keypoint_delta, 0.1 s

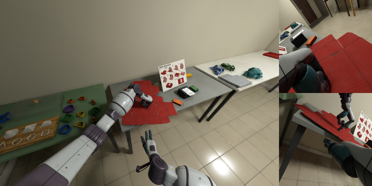R 70 794 241, 0 98 18, 1 -18 98, 31, tips 72 128 92, 37 174 124, 6 185 131. L 73 714 591, 0 100 0, -99 0 -14, 0, tips 30 -54 100, 26 -58 153, 8 -54 93. Base. Head 0 42. Camera 1516, 0 67 74, 100 0 0

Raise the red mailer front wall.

R500500501500501496500500505t500500500i501504495m500504494 L499510500498500500498500500t500499500i499497501m500500500 B500500500
